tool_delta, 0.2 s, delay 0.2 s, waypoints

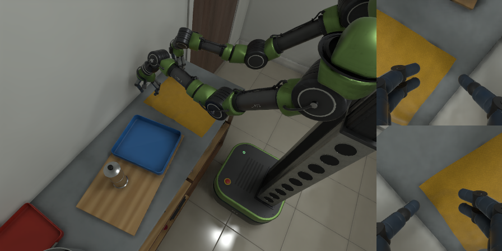R -28 879 942, 0 100 0, 50 0 -87, 55, tips 0 -37 145, 12 35 147, -12 35 147. L -171 877 742, 0 100 0, -99 0 11, 55, tips 0 37 146, 12 -36 147, -12 -35 147. Base. Camera 978, 3 85 52, 100 -4 0

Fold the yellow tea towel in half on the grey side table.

R500500512500500500499t500500500i500501500m500500500 L500501509500500500499t500500500i500500500m500500500 B500500500
